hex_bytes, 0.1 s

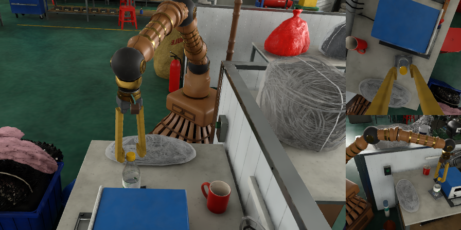R -111 601 748, 0 100 0, -89 0 -45, 50. Camera 1587, 3 51 86, 100 -5 0

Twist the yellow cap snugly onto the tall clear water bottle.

8008007CC8008008009EB
